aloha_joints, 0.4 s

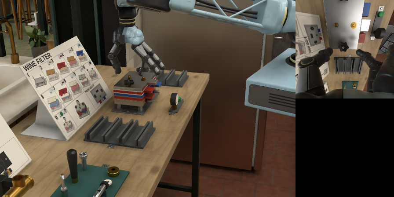R joints -51 74 -80 102 75 77 116, 728 40 173, 0 -1 -100, -96 -28 0, 72, tips 0 -49 176, 30 124 157, 0 46 178, -30 124 157. Torso joints 629. Camera -209 1205 684, 54 -74 -39, -81 -58 -2
[-0.895, 1.283, -1.394, 1.787, 1.317, 1.338, 2.020, 0.47, 0.000, -0.049, 0.176, 0.030, 0.124, 0.157, 0.000, 0.046, 0.178, -0.030, 0.124, 0.157, 0.629]

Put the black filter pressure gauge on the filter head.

[-0.892, 1.211, -1.362, 1.857, 1.271, 1.280, 1.354, 0.48, 0.000, -0.049, 0.176, 0.030, 0.124, 0.157, 0.000, 0.046, 0.178, -0.030, 0.124, 0.158, 0.630]
